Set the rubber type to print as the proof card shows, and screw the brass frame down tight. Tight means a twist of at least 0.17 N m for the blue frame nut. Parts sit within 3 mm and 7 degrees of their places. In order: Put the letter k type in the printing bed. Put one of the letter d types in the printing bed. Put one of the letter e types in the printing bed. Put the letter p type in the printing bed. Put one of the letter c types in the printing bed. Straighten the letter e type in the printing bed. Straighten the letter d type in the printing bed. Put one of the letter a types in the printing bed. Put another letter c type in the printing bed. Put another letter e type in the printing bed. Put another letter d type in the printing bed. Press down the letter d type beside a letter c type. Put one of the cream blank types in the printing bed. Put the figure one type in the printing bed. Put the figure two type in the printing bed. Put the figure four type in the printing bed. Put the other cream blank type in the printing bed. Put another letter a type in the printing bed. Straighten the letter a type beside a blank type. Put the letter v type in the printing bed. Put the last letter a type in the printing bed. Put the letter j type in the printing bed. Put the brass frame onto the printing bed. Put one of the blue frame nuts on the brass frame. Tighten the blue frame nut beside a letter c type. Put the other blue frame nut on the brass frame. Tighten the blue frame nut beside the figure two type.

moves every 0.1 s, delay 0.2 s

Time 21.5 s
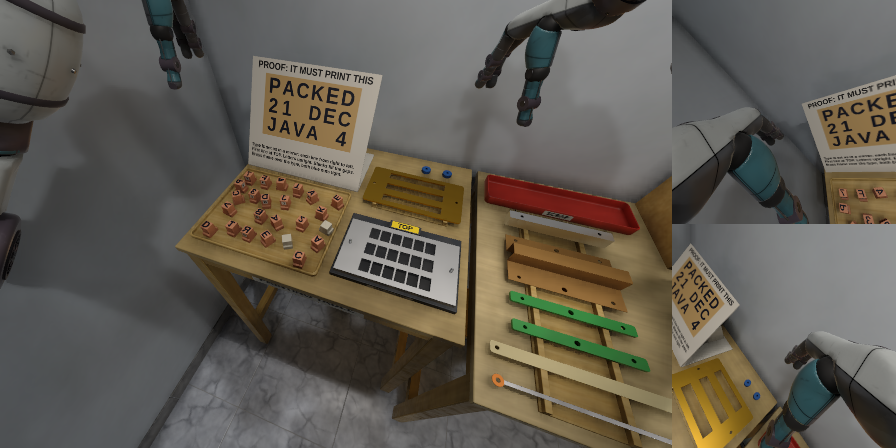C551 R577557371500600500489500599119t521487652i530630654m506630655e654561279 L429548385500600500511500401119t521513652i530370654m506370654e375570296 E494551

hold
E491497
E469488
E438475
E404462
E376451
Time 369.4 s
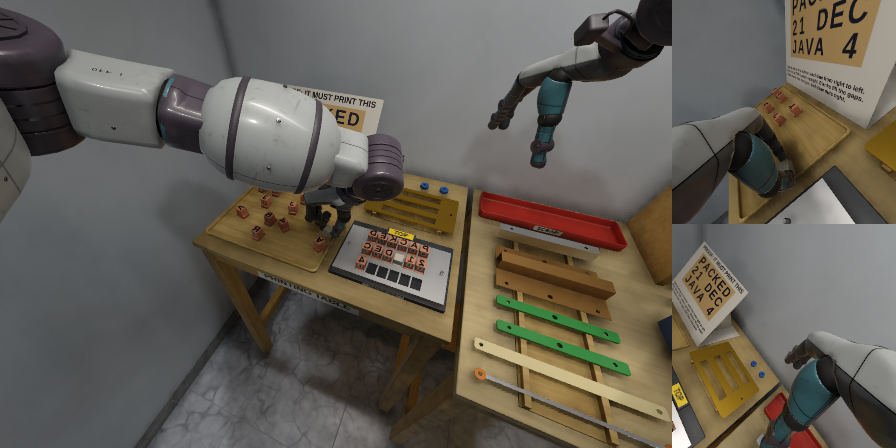C546 R585560365500600500495500600119t521486652i530630654m506630654e657564268 L495616359500600500585500447005t522461654i524425654m509446589e413524323 E497546

Li502511497m500500496
hold
Lm500500496
Lt500487496i501510497m500500496
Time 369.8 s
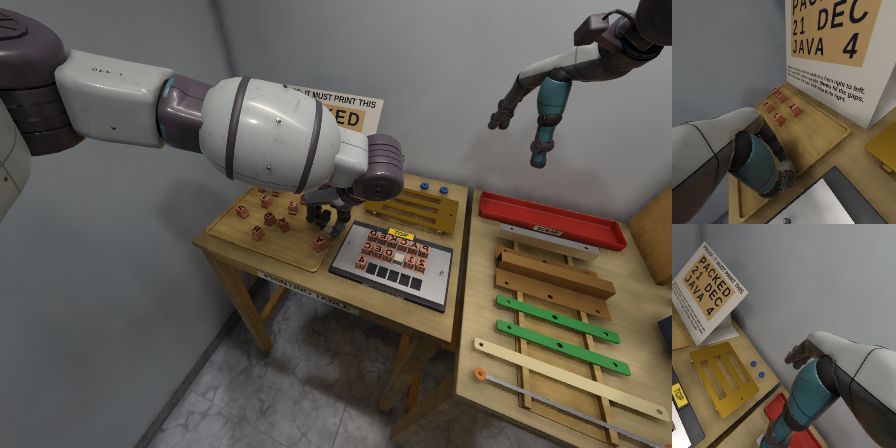C546 R585560365500600500495500600119t521486652i530630654m506630654e657564268 L495616359500600500585500447005t522461654i524425654m509446585e413524323 E497546

Lt500489497i501508498
Lt500490497i501507498m500499498
Lt500491498i501506499m500498499
hold
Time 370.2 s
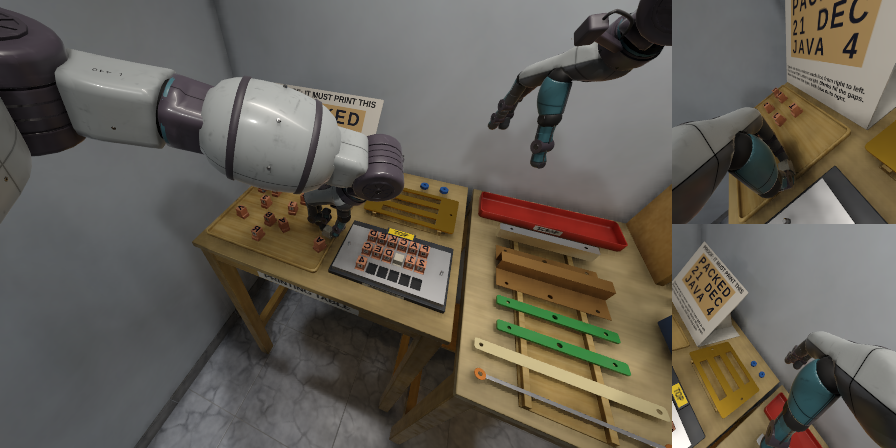C546 R585560365500600500495500600119t521486652i530630654m506630654e657564268 L495616359500600500585500447006t522461654i524424654m509446580e413524323 E497546

Lt500492498i501505499
hold
hold
Lt500493498
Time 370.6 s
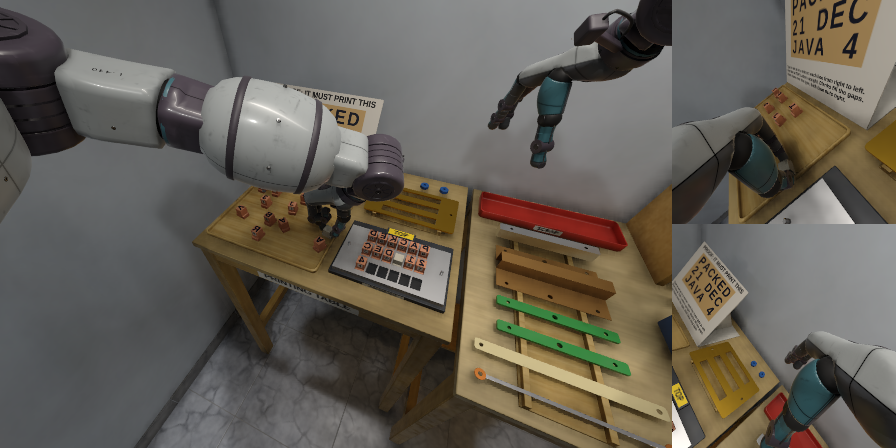C546 R585560365500600500495500600119t521486652i530630654m506630654e657564268 L495616359500600500585500447007t522461654i524424655m509444579e413524323 E497546

L500499500
L500498500m500501501
L500498500
L500498500e502495500
L500498500
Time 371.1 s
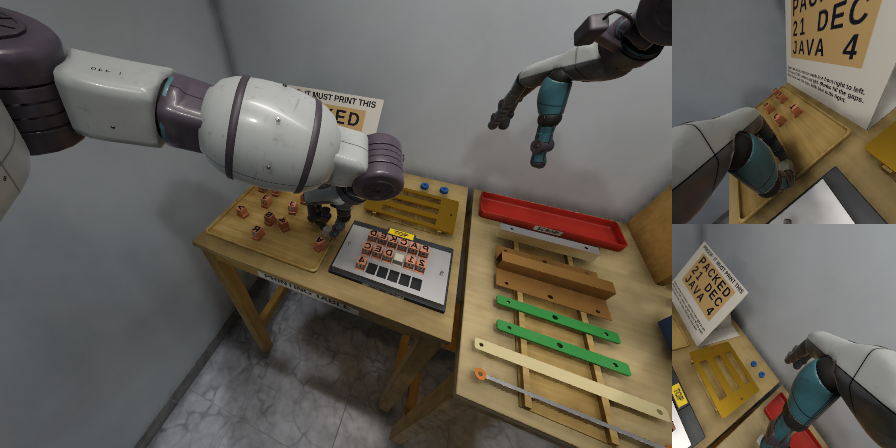C546 R585560365500600500495500600119t521486652i530630654m506630654e657564268 L495616359500600500585500447006t521460653i524424655m509445579e413523323 E497546

L501498500
hold
L500499499
hold
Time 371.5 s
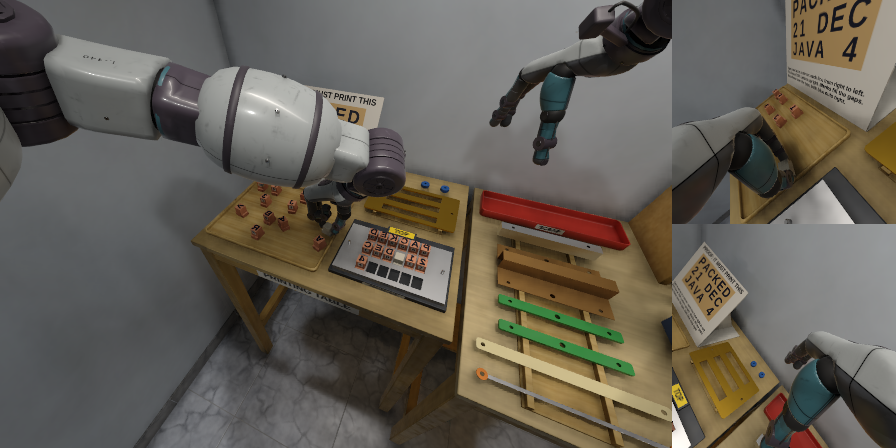C546 R585559365500600500495500600119t521486652i530630654m506630654e657563269 L495614359500600500585500447005t521460653i524424655m509445580e414520323 E497546

hold
hold
L500498500t501491497i501509497m500500501
L501495500t502487496i502513496
L501491500t502487496m500499500
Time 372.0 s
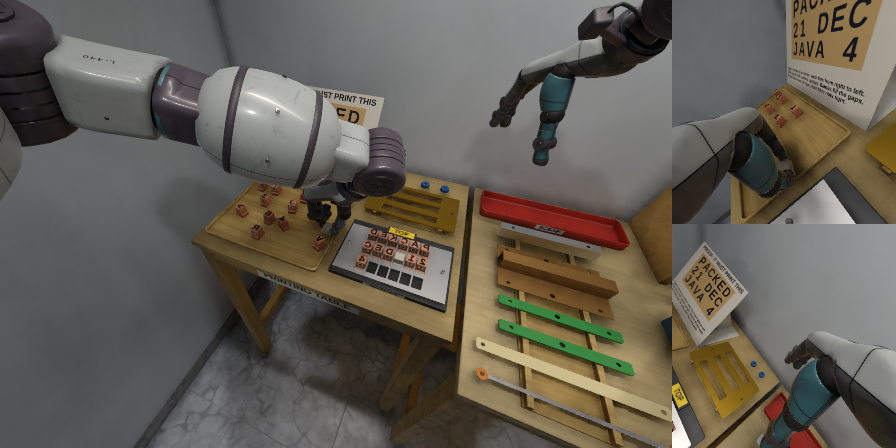C546 R585559365500600500495500600119t521486652i530630654m506630654e657563269 L495613359500600500585500447005t521460653i524424655m509445580e414520323 E497546

L500488500i502513496m500499499
L499485500
L499484500m500500499
L500484499500501501500
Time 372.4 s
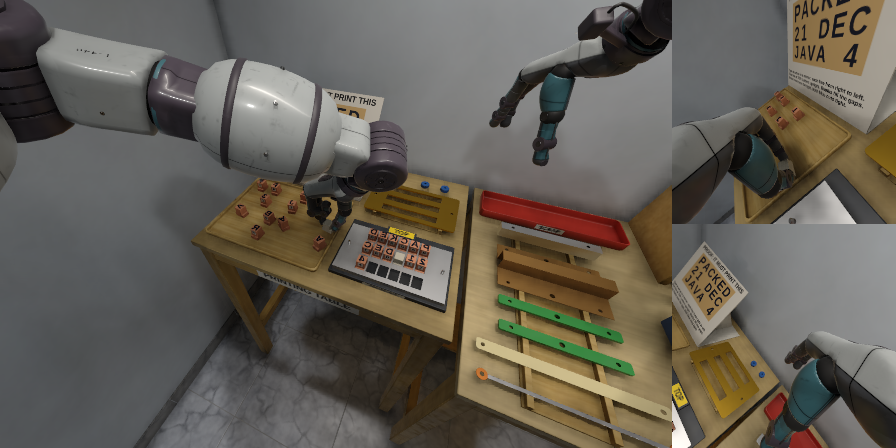C546 R585559365500600500495500600119t521486652i530630654m506630654e657563269 L495610359500600500585500447005t521459653i524424655m509444580e413519323 E497546

L502485498500503501500e500489498
L504486496500505500500
L505488494500508500500
L507494491500511500500
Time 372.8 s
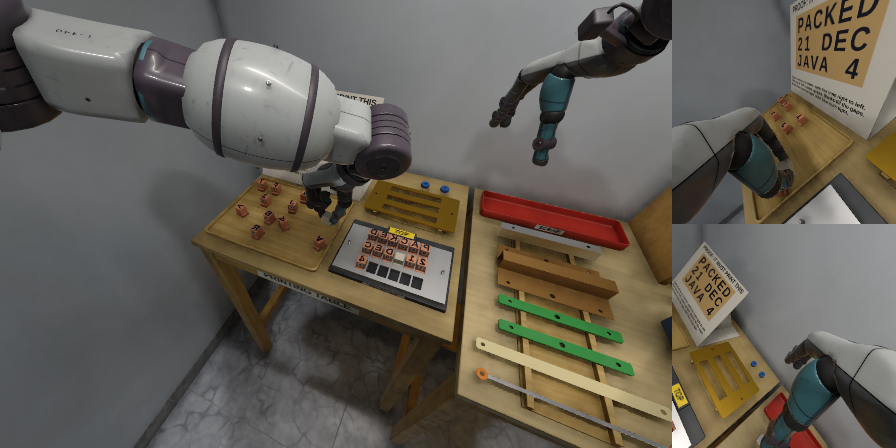C546 R585559365500600500495500600119t521486652i530630654m506630654e657563269 L495604359499600500584500445005t521459653i524424655m509444579e412515322 E497546

L509497490500514500500e497491497
L510499488500516500500
L510500487500517500500
L511499487500518499500
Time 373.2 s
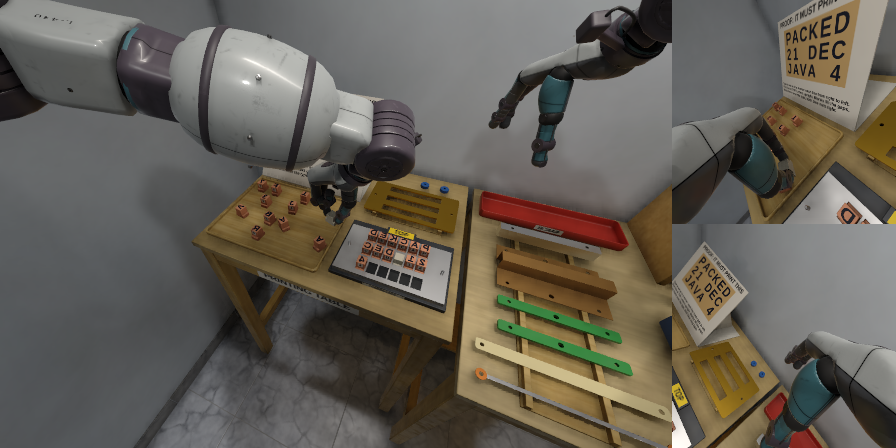C546 R585559365500600500495500600119t521486652i530630654m506630654e657563269 L498601355500600500574500433005t521459653i524424655m509444579e411512321 E497546

L510500486500518499500
L510499486500518500500e494495497
L511500486500518500500
L511499486500518499500
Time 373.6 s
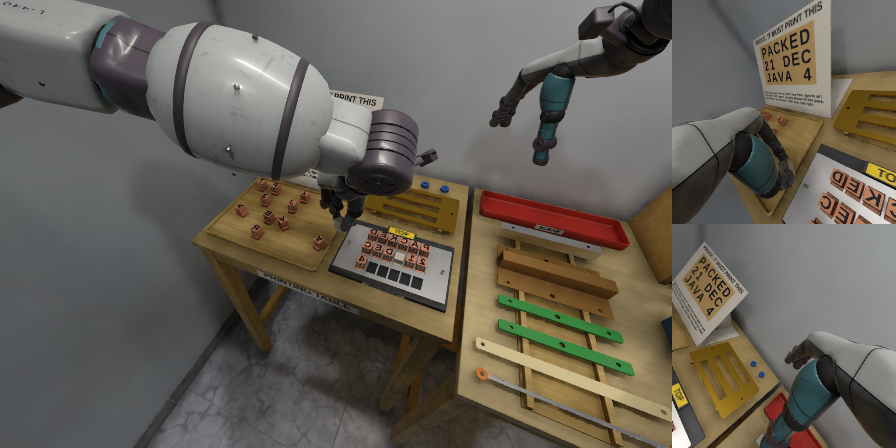C546 R585559365500600500495500600119t521486652i530630654m506630654e657563269 L503600350499600500554501416005t521459653i524424655m509444579e409510319 E497546

L511501486499518499500e492497496
L510500488500518499500
L511500487501518499500
L511500486502518499500
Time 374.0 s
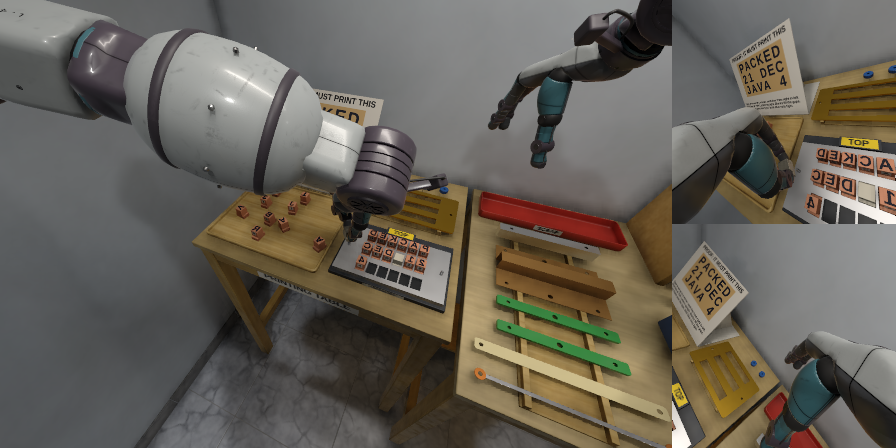C546 R585560365500600500495500600119t521486652i530630654m506630654e657564268 L507601344499600500530501405005t521459653i524424655m509444579e407509318 E497546

L511501485502518499500e493498497
L510501486502518499500
L510500487502517499500
L510501488501516499500
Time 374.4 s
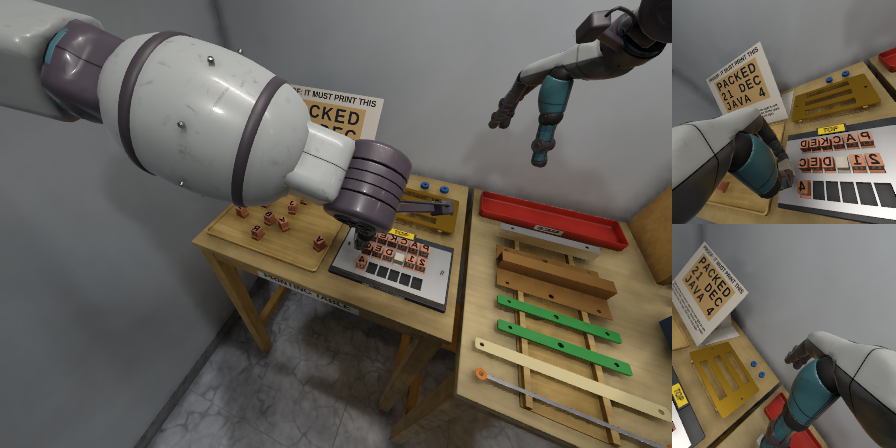C546 R585560365500600500495500600119t521486652i530630654m506630654e657564269 L512601338500600503503503400005t521459653i524424655m509444579e404509317 E497546

L509501489501515499500e494500497
L507504491502513499500
L506507492502510499500
L504509494502506500500
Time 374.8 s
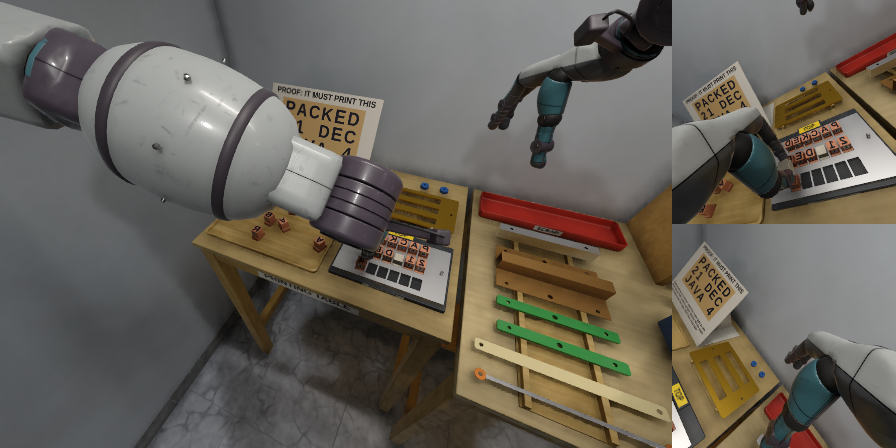C546 R585561365500600500495500600119t521486652i530630654m506630654e657564268 L517602333501600505479505402005t521459653i524424655m509444579e402509316 E497546

L502508497501504499500
L501506499
L499504500
hold
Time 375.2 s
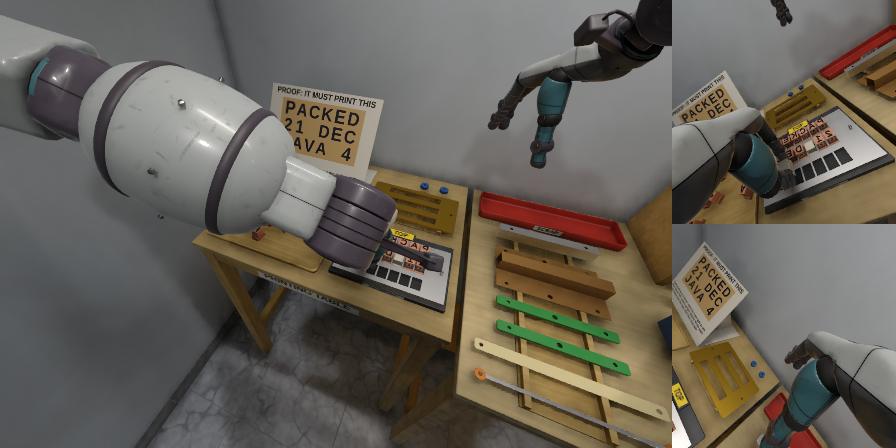C546 R585561365500600500495500600119t521486652i530630654m506630654e657564268 L518605331503600508469508405005t521459653i524424655m509444579e401512317 E497546

hold
hold
L500501500
L500502500
L501503500501501499500
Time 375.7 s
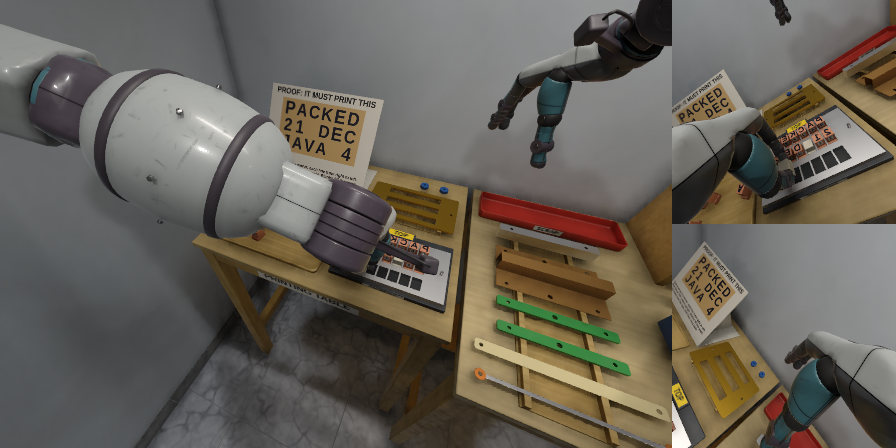C546 R585561365500600500495500600119t521486652i530630654m506630654e657564268 L518606331503600508468508406005t521459653i524424655m509444579e400513317 E497546

L501503500
L500504500500501499500
L500505500
L499505500e501501500
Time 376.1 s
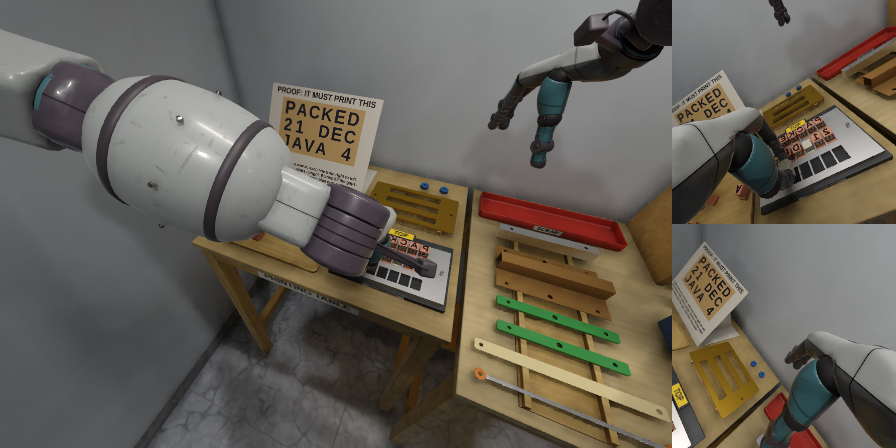C546 R585561365500600500495500600119t521486652i530630654m506630654e657564268 L519607331504600509468509406005t521459653i524424655m509444579e400514317 E497546

L499505500
L500505500
L500505500
L500505500
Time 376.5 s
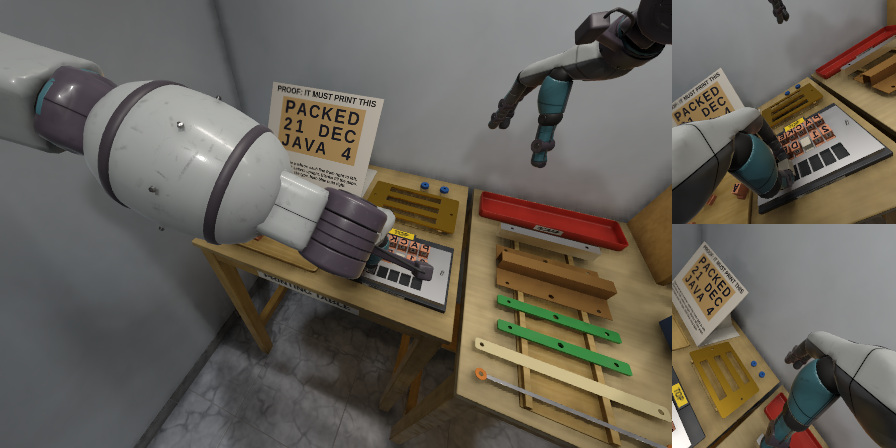C546 R585560365500600500495500600119t521486652i530630654m506630654e657564269 L518608330505600508467509406005t521459653i524424655m509444579e400515317 E497546

L500505500
L500504500
L500503500
L500503500
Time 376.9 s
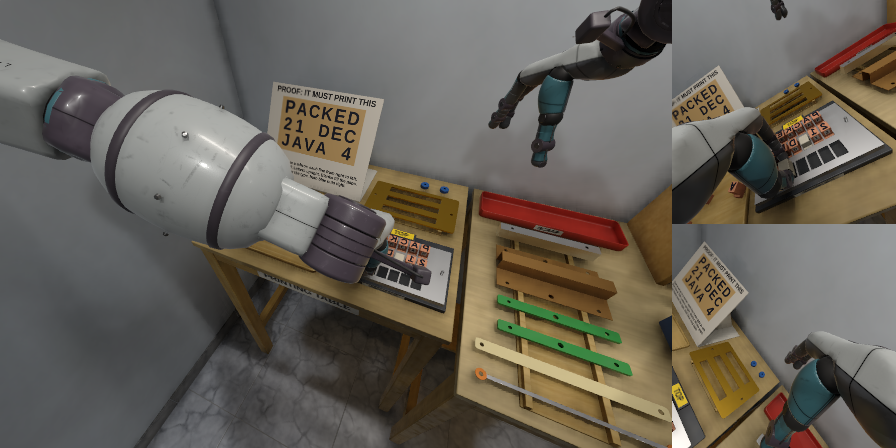C546 R585560365500600500495500600119t521486652i530630654m506630654e657564269 L518611330505600508467509406005t521459653i524424655m509444579e400517317 E497546

L501503500
L500503500
hold
L500501499
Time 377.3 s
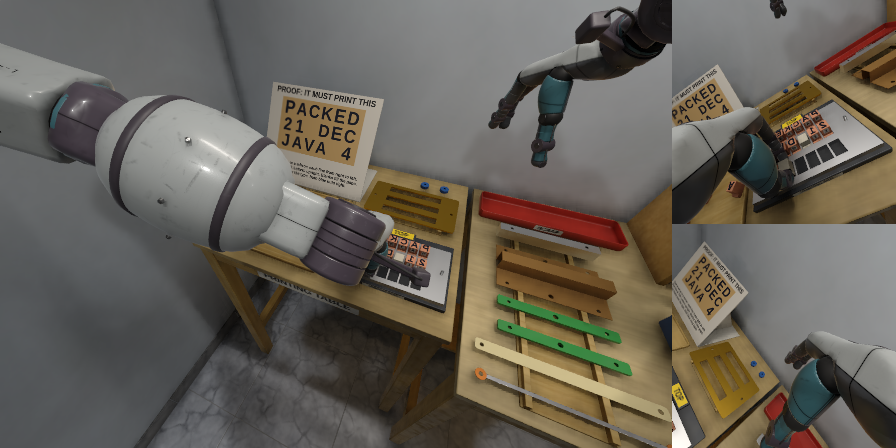C546 R585560365500600500495500600119t521486652i530630654m506630654e657564269 L519612331505600508467509406005t522459653i524424655m509444579e400518318 E497546

L500501499
hold
L500502500499500501500
L500502501498500501500
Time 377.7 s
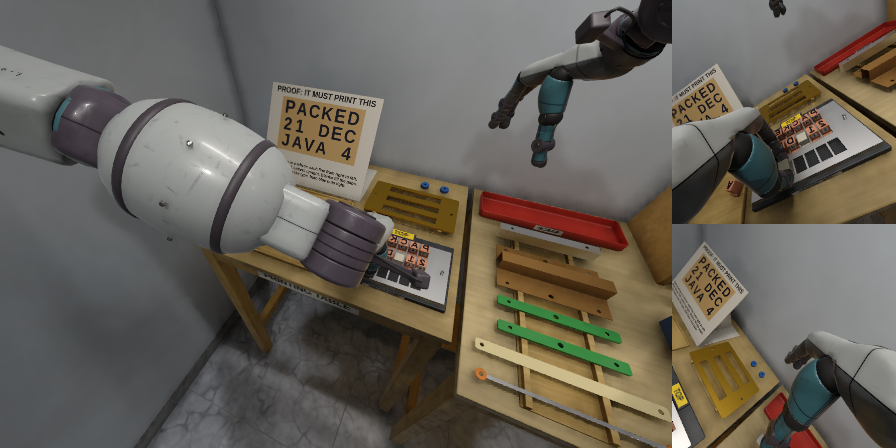C546 R585560365500600500495500600119t521486652i530630654m506630654e657564269 L519612330505600508467509406004t522459653i524424655m509444579e400518318 E497546

L500500500500500500500
hold
L499500499500500500500
hold
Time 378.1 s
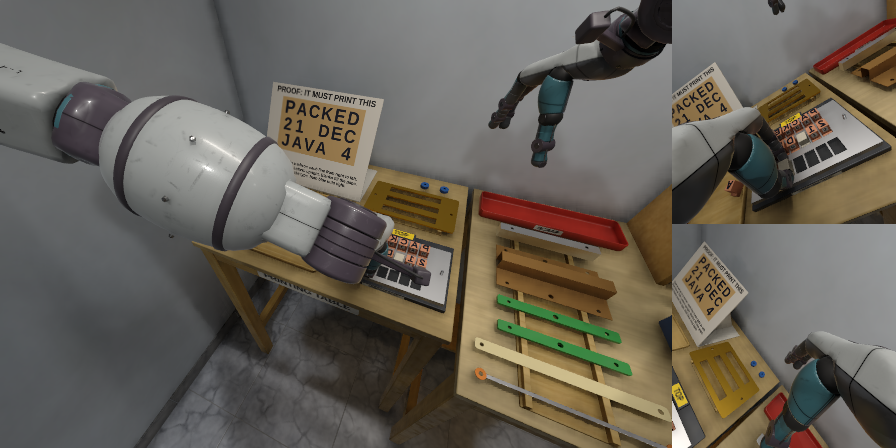C546 R585560365500600500495500600119t521486652i530630654m506630654e657564269 L518612330504600507467508406004t521459653i524424655m509444579e400518318 E497546

L500501500
hold
Lt502491498i501511497
Lt501497499i501504499
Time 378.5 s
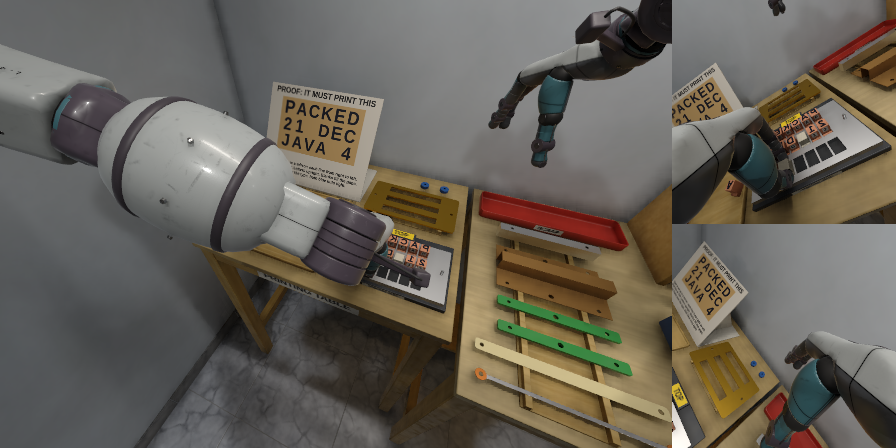C546 R585560365500600500495500600119t521486652i530630654m506630654e657564269 L518612330504600507467508406004t521459653i524424655m509444579e400518318 E497546

Lt500501500i501500500
Li500499500
Lt500501500
Lt500502500i499500499
